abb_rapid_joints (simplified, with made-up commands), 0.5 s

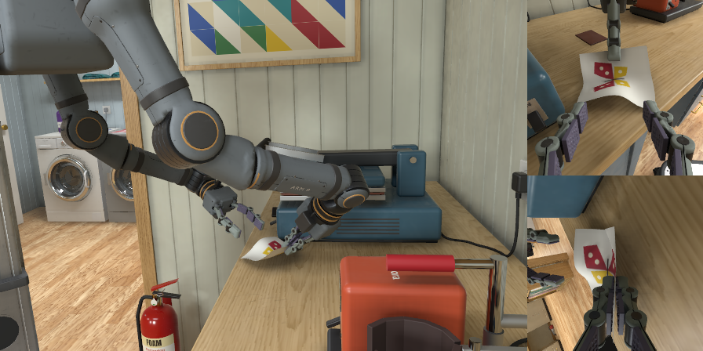R joints 13 15 59 59 -86 -21, 448 -181 42, -5 71 -71, 6 -70 -71, 1. L joints 7 -5 58 65 -73 70, 435 -31 53, 8 -91 -41, -100 -9 0, 64. Torso joints 919. Camera -133 -893 400, 57 79 -21, 80 -59 -5
T_ROB_R: MoveAbsJ [12.7,14.8,59.2,59.0,-86.2,-21.0], v10, fine, tool0;
T_ROB_R: g_MoveTo 1.4;
T_ROB_L: MoveAbsJ [6.8,-4.7,58.3,65.2,-73.4,69.5], v10, fine, tool0;
T_ROB_L: g_MoveTo 63.9;
Set_torso [919.0];

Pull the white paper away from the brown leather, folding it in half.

T_ROB_R: MoveAbsJ [12.7,14.9,59.1,59.1,-86.2,-21.1], v10, fine, tool0;
T_ROB_R: g_MoveTo 0.0;
T_ROB_L: MoveAbsJ [8.6,-8.2,53.9,63.4,-70.6,67.9], v40, fine, tool0;
